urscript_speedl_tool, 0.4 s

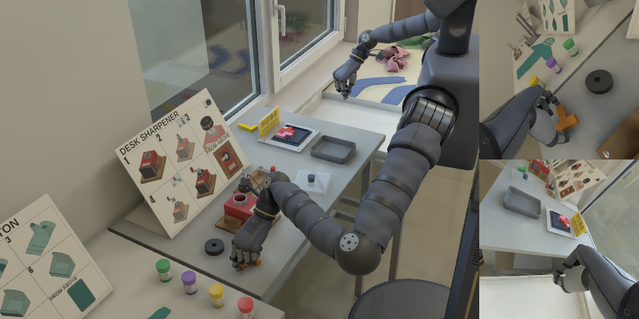R 331 908 1748, 0 100 0, -90 0 -44, 0, tips 13 42 124, 17 50 125, 7 45 63, -10 43 56, -22 42 51. L -60 965 964, -1 100 -2, 73 2 68, 34, tips 15 -13 124, 15 -81 126, 6 -44 75, -10 -40 66, -21 -39 59. Base. Camera 1832, -5 55 83, 100 8 0

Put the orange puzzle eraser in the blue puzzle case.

speedl(in_tool([0.000, 0.000, 0.000, 0.00, 0.00, 0.00]), a=5) # right
rq_move(255) # right
set_thumb([0.000, 0.000, 0.000]) # right
set_index([0.000, 0.000, 0.000]) # right
set_middle([0.000, 0.000, 0.000]) # right
set_ring([0.000, 0.000, 0.000]) # right
set_little([0.000, 0.000, 0.000]) # right
speedl(in_tool([0.000, 0.000, -0.002, 0.00, 0.00, 0.00]), a=5) # left
rq_move(211) # left
set_thumb([0.002, -0.030, -0.002]) # left
set_index([0.002, 0.033, -0.005]) # left
set_middle([0.000, 0.000, -0.007]) # left
set_ring([0.000, 0.000, -0.006]) # left
set_little([-0.001, 0.000, -0.005]) # left
set_base([0.000, 0.000, 0.000])
